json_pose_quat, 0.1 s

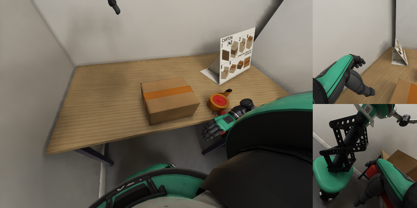R 178 -415 769, -7 35 -94, -5 94 35, 96, tips 13 -17 121, 21 105 124, 4 106 126, -13 107 121, -28 103 103. L 587 -116 1253, -6 -50 -86, -75 60 -29, 85, tips 15 3 124, 21 -97 125, 4 -97 125, -12 -97 122, -27 -96 106. Base. Camera 110 -30 1325, 54 -26 -80, -39 -92 3
{"right": {"position": [0.178, -0.415, 0.769], "rotation": [0.031, 0.031, -0.983, -0.177], "gripper": 0.096, "thumb": [0.013, -0.017, 0.121], "index": [0.021, 0.105, 0.124], "middle": [0.004, 0.106, 0.126], "ring": [-0.013, 0.107, 0.121], "little": [-0.028, 0.103, 0.103]}, "left": {"position": [0.587, -0.116, 1.253], "rotation": [0.133, 0.388, -0.884, 0.224], "gripper": 0.085, "thumb": [0.015, 0.003, 0.124], "index": [0.021, -0.097, 0.125], "middle": [0.004, -0.097, 0.125], "ring": [-0.012, -0.097, 0.122], "little": [-0.027, -0.096, 0.106]}, "base": [0.000, 0.000, 0.000]}

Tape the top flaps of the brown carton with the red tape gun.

{"right": {"position": [0.176, -0.418, 0.769], "rotation": [0.045, 0.014, -0.986, -0.162], "thumb": [0.015, -0.007, 0.124], "index": [0.021, 0.102, 0.125], "middle": [0.004, 0.104, 0.126], "ring": [-0.013, 0.101, 0.121], "little": [-0.028, 0.100, 0.105]}, "left": {"little": [-0.028, -0.098, 0.106]}}
